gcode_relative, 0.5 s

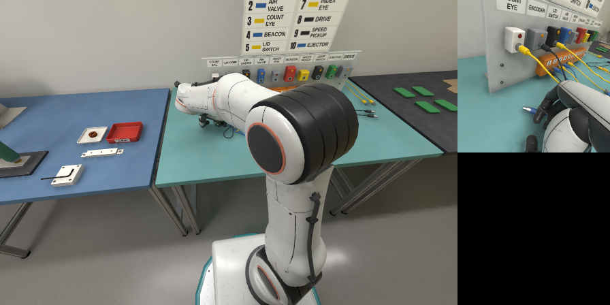R 675 142 867, 33 18 -93, 48 -88 0, 12, tips 24 43 154, 25 91 157, 9 62 105, -14 57 94, -30 55 84. Base. Head -8 49. Camera 19 147 1386, 65 -9 -75, -14 -99 0

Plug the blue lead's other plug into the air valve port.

G91 G1 X20.4 Y-24.3 Z0.7 A-0.1 B-0.4 C0.6 S12.1
